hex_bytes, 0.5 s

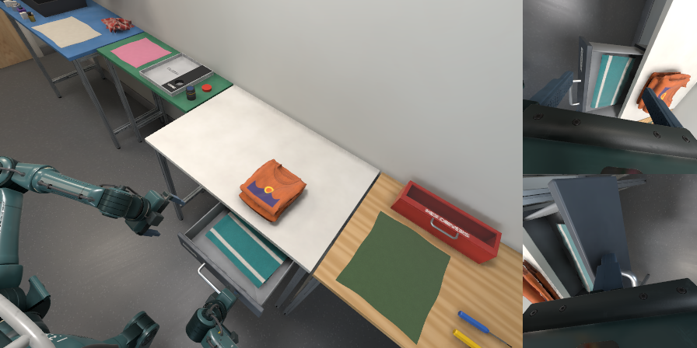R -3 939 199, 38 78 50, -50 63 -60, 0. L -220 754 382, 36 89 29, 57 -46 68, 110. Base. Camera 1690, 7 80 60, 100 -9 0

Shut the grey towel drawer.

81265898C9E58037E4FFF800800800800800800000800800800
